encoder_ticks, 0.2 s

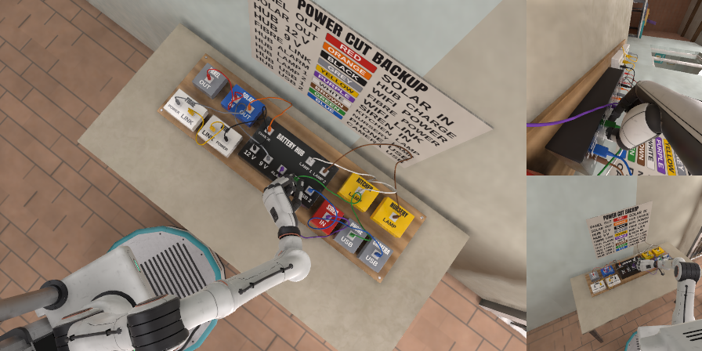R joints 12 43 97 -74 -74 -5, 761 84 99, 81 33 -49, -37 93 0, 1, tips 20 50 176, 26 81 178, 9 64 89, -15 61 79, -31 59 72. Torso joints 487. Base. Camera 592 -3 1277, 7 13 -99, 86 -51 0
2187,2533,3146,1203,1203,1986,1,20,50,176,26,81,178,9,64,89,-15,61,79,-31,59,72,487,0,0,2048

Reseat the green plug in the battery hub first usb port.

2187,2538,3146,1199,1207,1985,0,29,74,168,28,54,167,9,64,89,-14,61,79,-30,59,72,487,0,0,2048
